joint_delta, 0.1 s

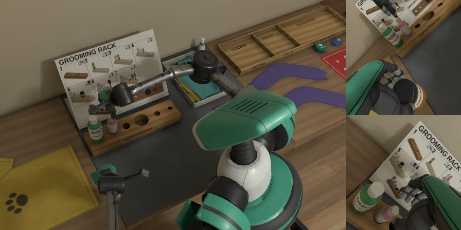R joints 109 23 -84 90 56 -101 88, 602 -58 179, 3 -4 -100, 89 -45 5, 38, tips 15 20 124, 21 74 125, 4 73 125, -13 73 122, -28 75 110. L joints 135 80 -113 135 89 -57 18, 430 178 138, 0 0 -100, -77 63 0, 50, tips 15 -17 124, 21 -81 125, 4 -82 125, -13 -75 122, -28 -77 110. Torso joints 174. Base. Camera -15 642 1272, 29 -57 -77, -88 -48 3

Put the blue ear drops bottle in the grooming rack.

R500513504515502497503501t500500500i500500500m500500500r500500500l500500500 L501500501501500499501485t501475494i498515498m500510498r500501500l500500500
